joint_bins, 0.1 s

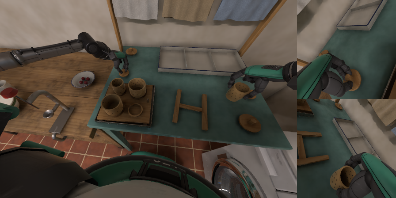R joints 79 82 -77 119 90 -51 -5, 453 -259 92, 0 0 -100, 76 65 0, 49, tips 15 12 125, 24 77 125, 6 76 125, -10 42 56, -22 42 51. L joints 78 73 -85 106 73 -45 16, 521 280 30, 0 0 -100, -92 38 0, 9, tips 15 -33 124, 24 -60 125, 6 -54 124, -10 -42 56, -22 -42 51. Torso joints 281. Base. Head 14 52. Camera 109 18 433, 53 15 -83, 25 -97 -2

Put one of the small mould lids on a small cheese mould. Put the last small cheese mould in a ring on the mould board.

129 126 129 136 121 126 141 91 128 128 128 128 128 128 128 128 128 128 128 128 128 128 128 128 128 128 128 128 128 128 0 128 128 128 128 128 128 128 128 128 128 128 128 128 128 128 128 128 128 128 128 128
